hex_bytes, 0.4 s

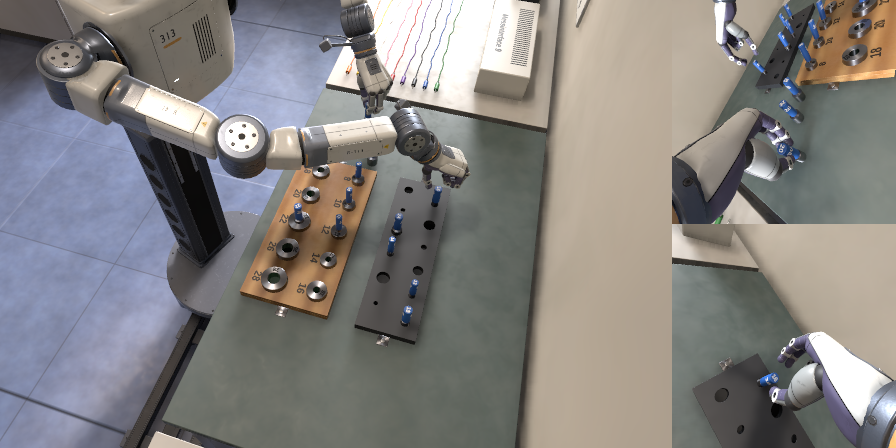R 239 906 756, 0 100 0, 98 0 20, 40, tips 15 20 125, 24 75 125, 6 74 125, -10 40 66, -22 40 59. L 87 948 1054, 0 100 0, -46 0 89, 11, tips 15 -32 124, 24 -59 125, 7 -58 125, -10 -43 56, -22 -42 50. Camera 1009, 0 82 58, 100 0 0

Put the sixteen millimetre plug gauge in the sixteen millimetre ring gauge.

802801975800800800B6A7FF8578008007B58008007AA8018008008008008008008017FF800800800800FFF800800800800800800800800800800800800800800800
